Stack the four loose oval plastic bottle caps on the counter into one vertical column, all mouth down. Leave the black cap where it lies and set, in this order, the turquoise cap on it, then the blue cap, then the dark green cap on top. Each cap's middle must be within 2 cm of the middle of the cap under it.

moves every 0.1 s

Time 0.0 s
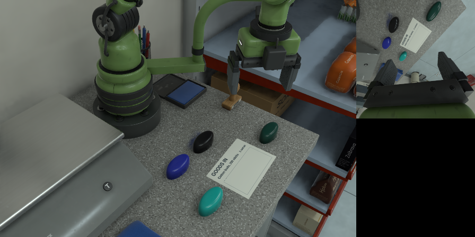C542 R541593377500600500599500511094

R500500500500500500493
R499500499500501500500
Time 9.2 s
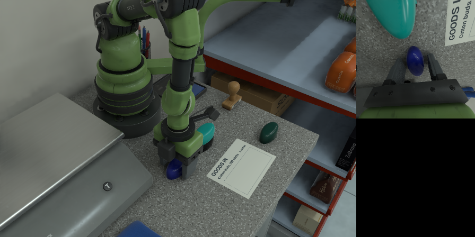C542 R502643369500600500578500437053

R500501500
R500500500500500500474
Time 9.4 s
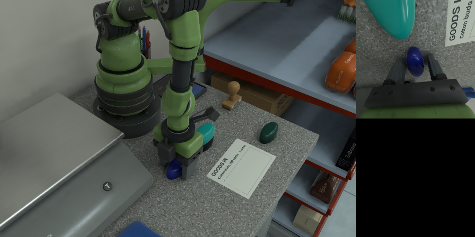C542 R502643369500600500578500437053

hold
hold
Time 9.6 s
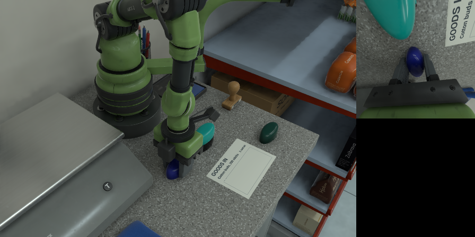C542 R502644369500600500578500437035

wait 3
R500496500
R500490500
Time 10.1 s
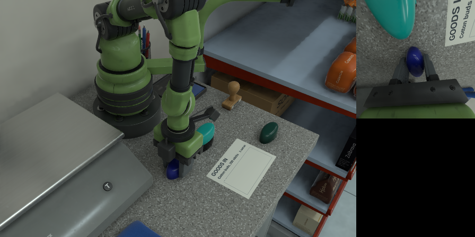C542 R502643369500600500578500437035

R500478500
R502467502
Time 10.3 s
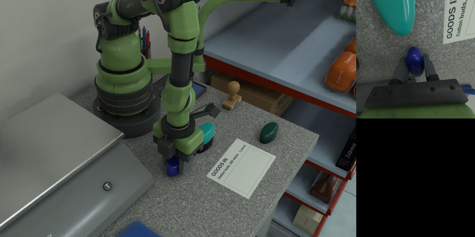C542 R502639369500600500578500437035

R507459508
R513458517
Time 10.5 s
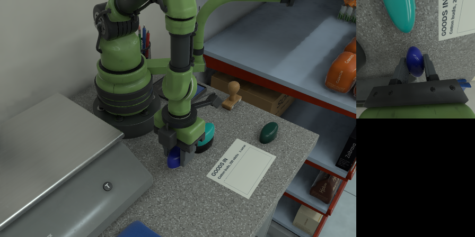C542 R503633370500600500578500437035

R522466529
R530477538
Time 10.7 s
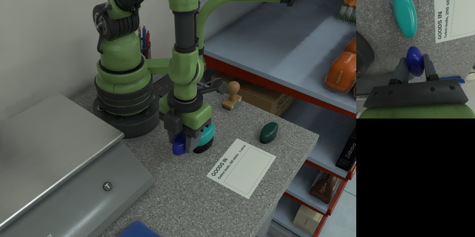C542 R506627374500600500578500437035

R534488543
R533495542501501500500
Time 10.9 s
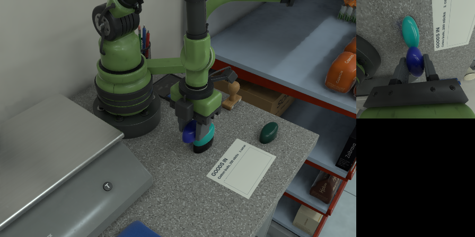C542 R512625381500600499578500437035

R525498533
R517500522
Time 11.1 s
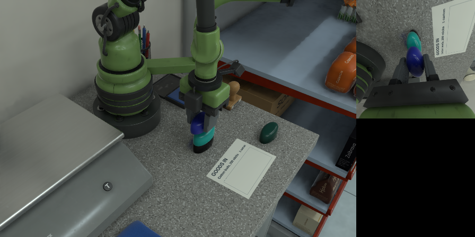C542 R516625386500600500577500436035

R509500512
hold
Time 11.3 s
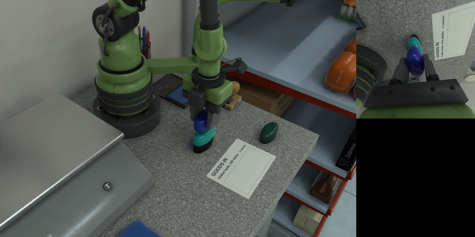C542 R517625388500600500577500436035

hold
hold
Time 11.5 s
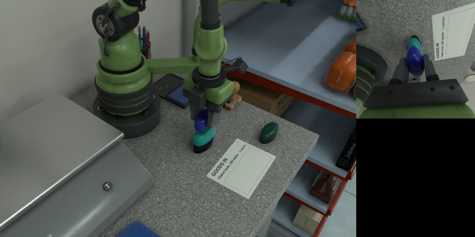C542 R518625388500600500577500436035

hold
R500505500
R500510500
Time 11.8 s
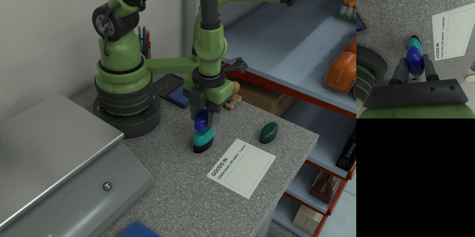C542 R518625388500600500577500436035

R500515500
R500515500
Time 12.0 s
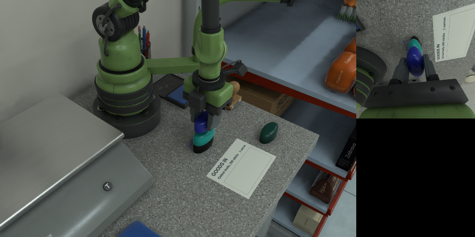C542 R518627388500600500577500436035

R500512500
R500508500
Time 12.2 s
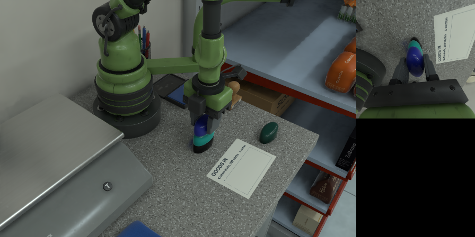C542 R518629388500600500577500436035

hold
R500502500500500500533
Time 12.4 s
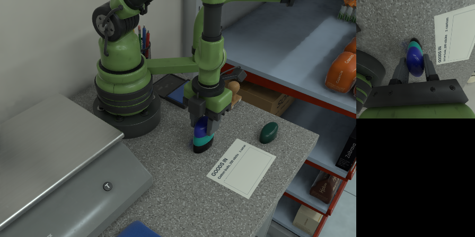C542 R518631388500600500577500436035

hold
hold
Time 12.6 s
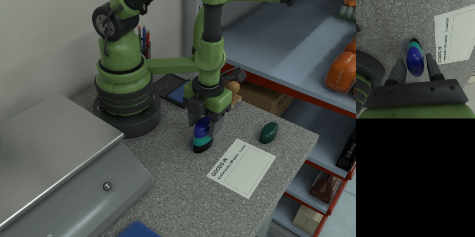C542 R518631388500600500577500436058

hold
hold
hold
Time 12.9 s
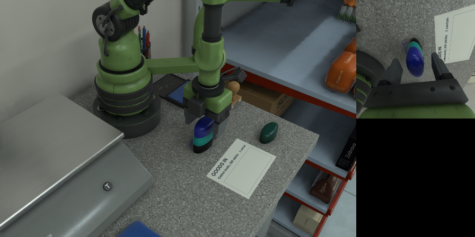C542 R518631388500600500577500436068

R500494500
R501486500
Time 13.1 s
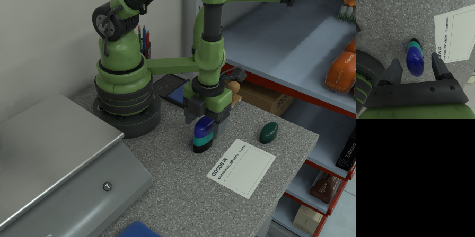C542 R518630388500600500577500436068

R504477500
R509472502501500499500
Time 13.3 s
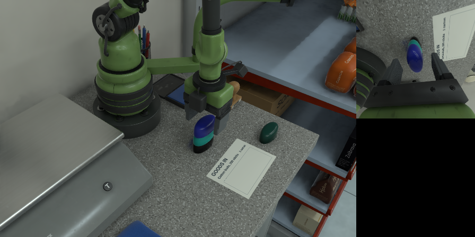C542 R518626388500600500577500436068

R523478505502500498500
R538487508504499496500
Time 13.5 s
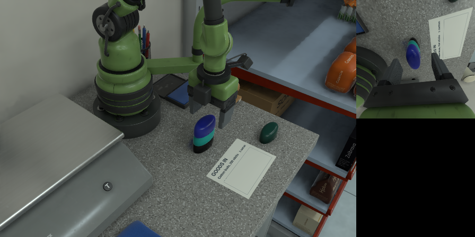C542 R522622389501600501577500436068

R552495511506499495500
R560500513507499494500
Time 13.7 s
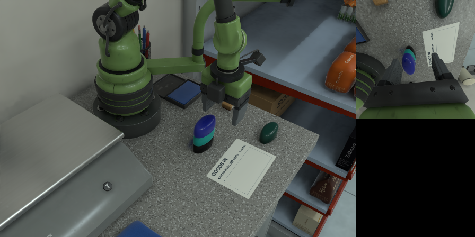C542 R530622391504600504577500437068

R564505514507499494500
R565511514507499494500
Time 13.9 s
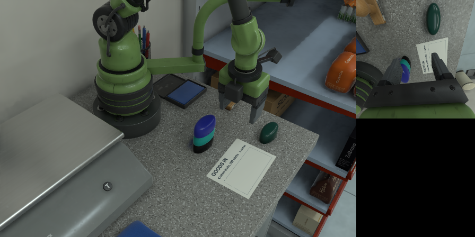C542 R540622393507599508578500437068

R562518513507499494500
R557523512507499494500
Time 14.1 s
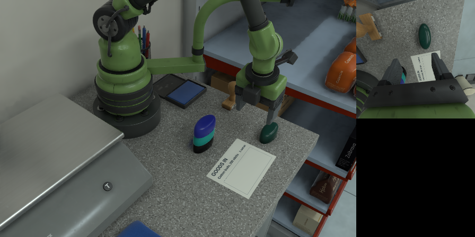C542 R550625395509599512578500438068

R543521509
R528516506504500497500
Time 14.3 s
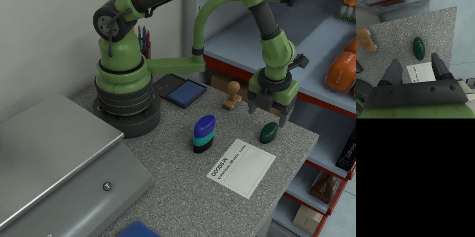C542 R558629397511598515578500438068

R514509503502500498500
hold
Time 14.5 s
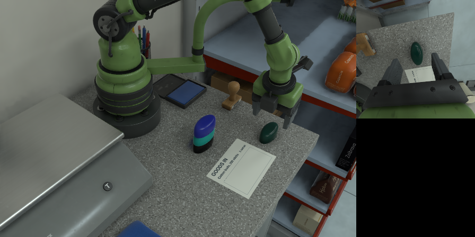C542 R560630397512598516578501438068

R502502500
hold
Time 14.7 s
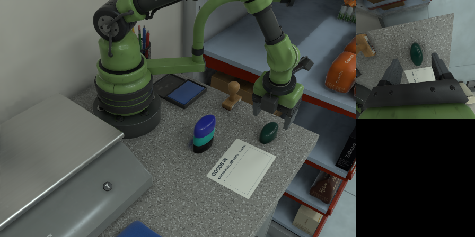C542 R560630397512598516578500438068

hold
R500511500
R500522500500501500500
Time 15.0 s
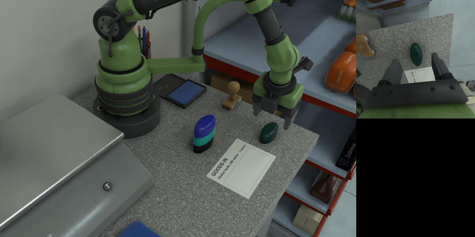C542 R560631397513598516578500438068

R500530500
R500531500500501500485
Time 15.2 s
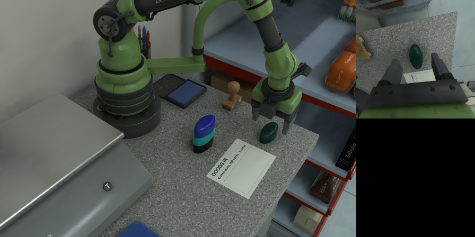C542 R560636397513598516578500438068

R500525500
R500518500
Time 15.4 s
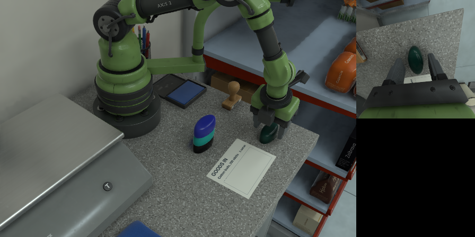C542 R560640397513598516578500437053

R500510500
hold
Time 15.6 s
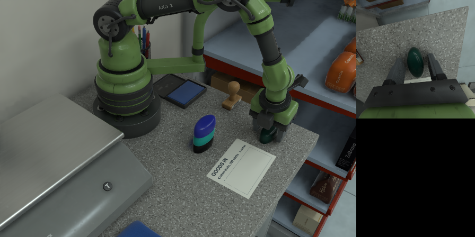C542 R560643397513598516578500437053

hold
R500500500500500500473
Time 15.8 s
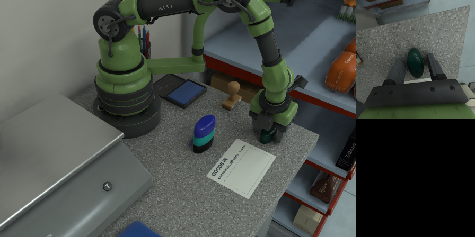C542 R560643397513598516578500437053

hold
hold
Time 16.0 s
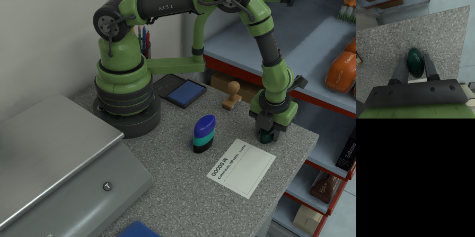C542 R560643397513598516578500437035

hold
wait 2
R500497500
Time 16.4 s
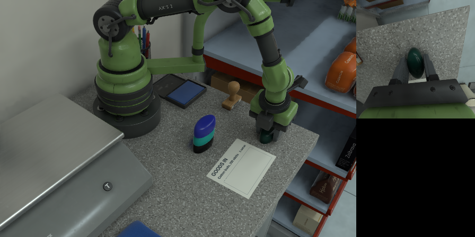C542 R560643397513598516578500437035

R500492500
R497483500
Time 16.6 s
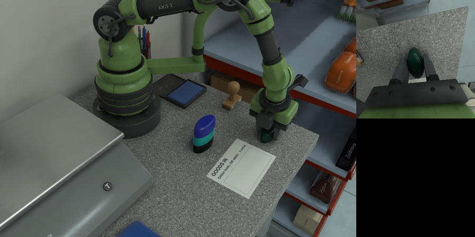C542 R560641397513598516578500437035

R493475499
R482469497
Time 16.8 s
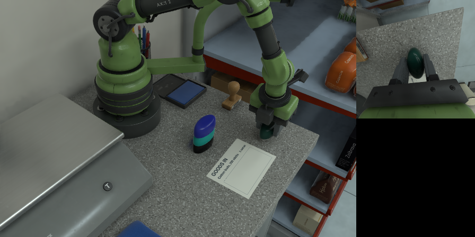C542 R559637397513598516578500437035

R470467494
R459466492
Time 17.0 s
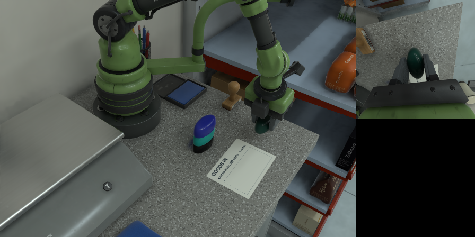C542 R554632396513598516578500437035

R453466491
R450466491
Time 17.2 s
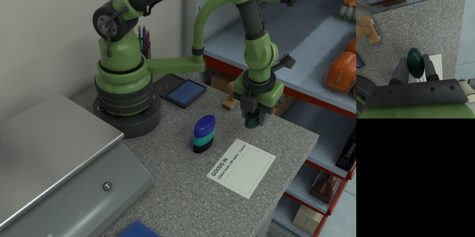C542 R546626394514598516578500437035

R448468490
R447475490
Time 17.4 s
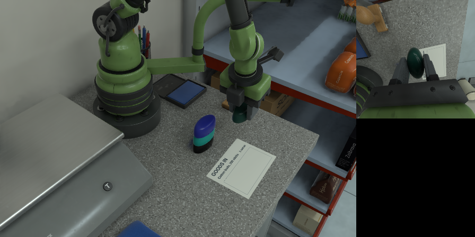C542 R540622393514598516578500437035

R448484490
R450492491
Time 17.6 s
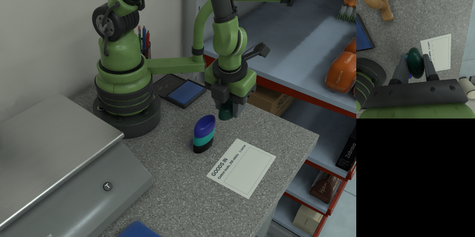C542 R530618391514598516578500437035

R455497492
R466500494
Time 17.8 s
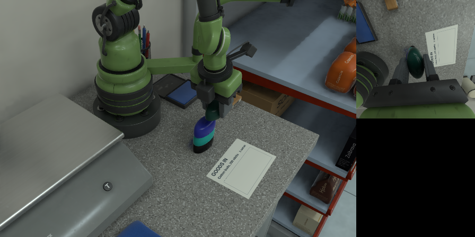C542 R523617390514598516578500437035

R478501496
R488501498
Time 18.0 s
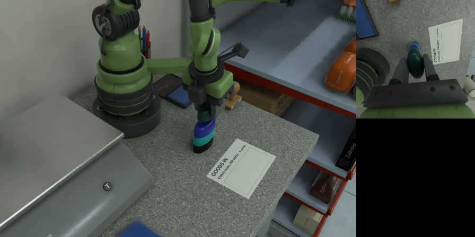C542 R520618389513598516578500437035

hold
hold
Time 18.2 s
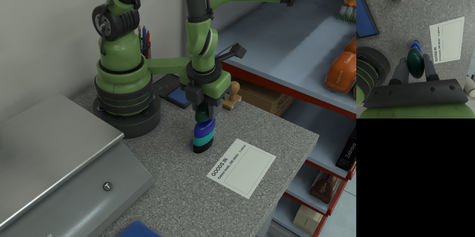C542 R518618389513598516578500437035

hold
hold
R500506500
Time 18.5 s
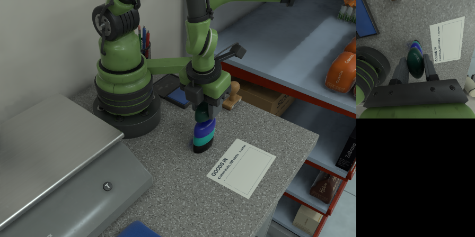C542 R518618389513598516578500437035

R500511500
R500515500
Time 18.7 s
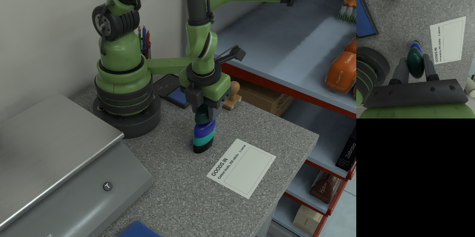C542 R518620389513598516578500437035

R500515500
R500512500
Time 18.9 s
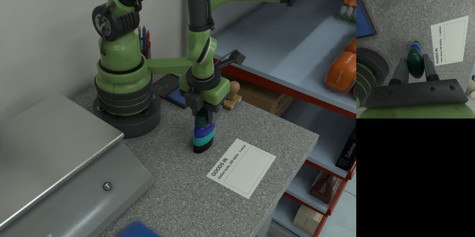C542 R518622389513598516578500437035

R500508500
hold
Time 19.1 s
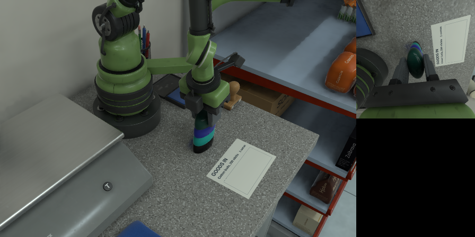C542 R518623389513598516578500437035

R500502500500500500533
hold
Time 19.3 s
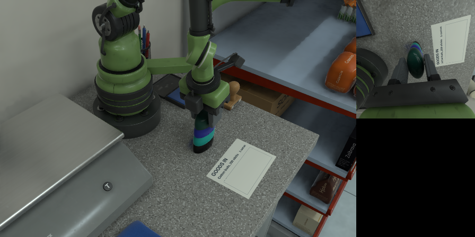C542 R518624389513598516578500437049

hold
hold
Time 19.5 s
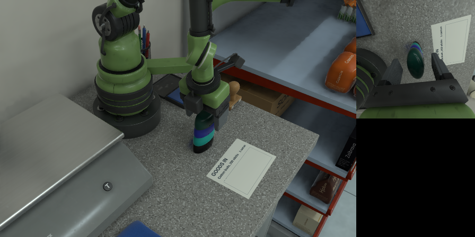C542 R518624389513598516578500437068

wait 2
R500494500
R500486500
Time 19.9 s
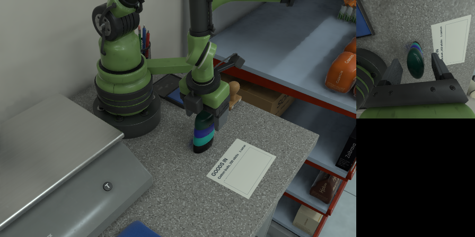C542 R518624389513598516578500437068

R501472500500500499500
R500461500
